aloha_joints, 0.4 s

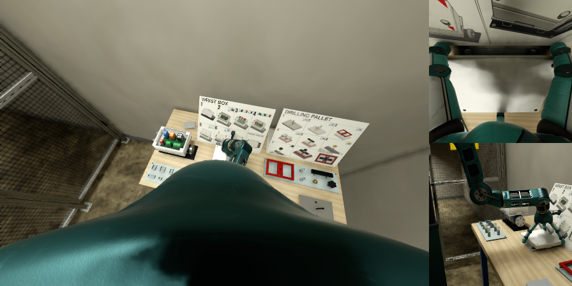R joints 24 5 85 40 -74 101, 445 -85 12, 8 -2 -100, -68 -74 -4, 148, tips 0 -96 147, 83 48 147, -99 57 134. Torso joints 826. Base. Camera 93 1 853, 45 1 -89, 1 -100 0
[0.417, 0.086, 1.479, 0.699, -1.293, 1.767, 1.00, 0.000, -0.096, 0.147, 0.083, 0.048, 0.147, -0.099, 0.057, 0.134, 0.826, 0.000, 0.000, 0.000]

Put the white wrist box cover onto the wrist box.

[0.416, 0.086, 1.479, 0.699, -1.292, 1.767, 0.92, 0.000, -0.075, 0.156, 0.052, 0.030, 0.157, -0.071, 0.041, 0.152, 0.826, 0.000, 0.000, 0.000]
